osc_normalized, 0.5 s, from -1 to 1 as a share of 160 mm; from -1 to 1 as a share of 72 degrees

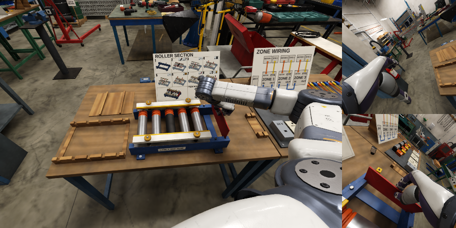R 460 -489 129, 2 -10 -100, -26 -96 9, 0, tips 16 39 124, 23 53 125, 7 51 125, -10 43 56, -22 41 51. L 441 395 485, 42 0 -91, -91 0 -42, 96, tips 15 12 123, 21 -106 124, 4 -106 125, -13 -107 122, -28 -104 102. Base. Camera 122 -37 657, 61 -31 -72, -45 -89 0

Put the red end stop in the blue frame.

[0.006, 0.012, -0.074, 0.003, -0.009, -0.001, 0.99, 0.000, 0.000, 0.000, 0.000, 0.000, 0.000, 0.000, 0.000, 0.000, 0.000, 0.000, 0.000, 0.000, 0.000, 0.000, 0.000, 0.000, 0.000, 0.000, 0.000, 0.000, -1.00, 0.000, 0.000, 0.000, 0.000, 0.000, 0.000, 0.000, 0.000, 0.000, 0.000, 0.000, 0.000, 0.000, 0.000, 0.000, 0.000, 0.000, 0.000]
